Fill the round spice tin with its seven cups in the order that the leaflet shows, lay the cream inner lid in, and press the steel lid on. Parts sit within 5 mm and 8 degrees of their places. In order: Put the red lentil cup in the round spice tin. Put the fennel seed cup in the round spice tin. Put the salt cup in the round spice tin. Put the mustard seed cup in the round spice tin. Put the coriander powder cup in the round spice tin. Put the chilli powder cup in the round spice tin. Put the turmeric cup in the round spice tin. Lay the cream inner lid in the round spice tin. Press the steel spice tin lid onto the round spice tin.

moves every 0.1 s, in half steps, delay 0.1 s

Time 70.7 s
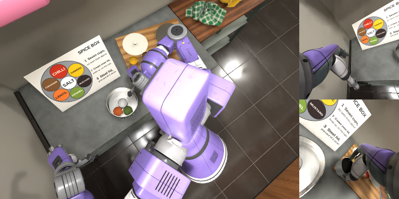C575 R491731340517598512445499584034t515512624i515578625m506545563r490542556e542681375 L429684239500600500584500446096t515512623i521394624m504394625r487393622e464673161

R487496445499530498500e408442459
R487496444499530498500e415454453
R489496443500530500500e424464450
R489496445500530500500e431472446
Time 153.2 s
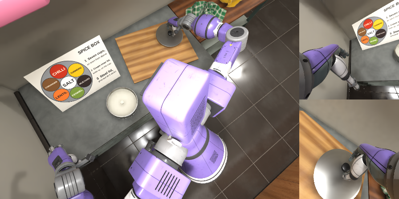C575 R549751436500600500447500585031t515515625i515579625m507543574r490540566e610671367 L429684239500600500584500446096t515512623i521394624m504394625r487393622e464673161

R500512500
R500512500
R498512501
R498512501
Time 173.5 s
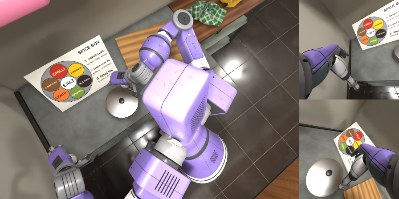C575 R473702318499600499403500524071t515487623i515604624m506544574r490540566e540658375 L429684239500600500584500446096t515512623i521394624m504394625r487393622e464672161

R501488504
R501494502500498500500
hold
hold
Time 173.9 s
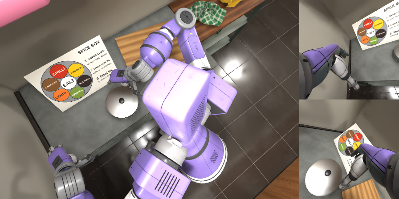C575 R473700319499600500403499522071t515487623i515604624m506544574r490540566e542656375 L429684239500600500584500446096t515512623i521394624m504394625r487393622e464672161

hold
hold
hold
hold
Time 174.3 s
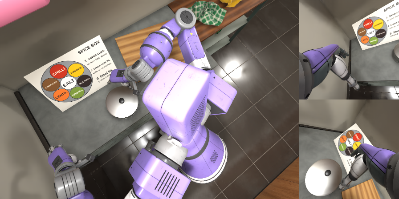C575 R473700319499600500403499522071t515487623i515604624m506544574r490540566e542656375 L429684239500600500584500446096t515512623i521394624m504394625r487393622e464672161

hold
hold
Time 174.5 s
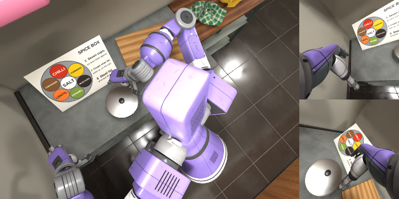C575 R473700319499600500403499522071t515487623i515604624m506544574r490540566e542656375 L429684239500600500584500446096t515512623i521394624m504394625r487393622e464672161

hold
hold
hold
hold
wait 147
done
